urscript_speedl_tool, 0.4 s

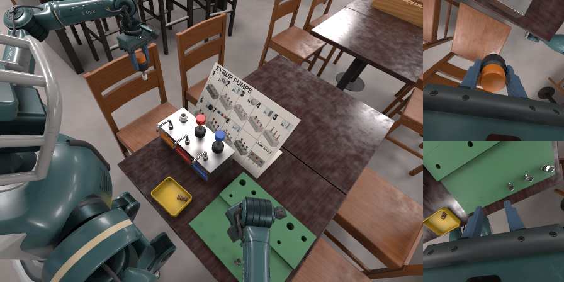R 129 670 144, 0 100 1, 51 1 -86, 40. L -222 545 717, 4 100 -3, -55 0 -83, 44. Base. Camera 850, 6 82 57, 100 -7 0

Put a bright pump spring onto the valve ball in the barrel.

speedl(in_tool([-0.019, 0.110, 0.167, 0.00, 0.00, 0.00]), a=5) # right
rq_move(162) # right
speedl(in_tool([0.000, 0.000, 0.000, 0.00, 0.00, 0.00]), a=5) # left
rq_move(177) # left
set_base([0.000, 0.000, 0.000])
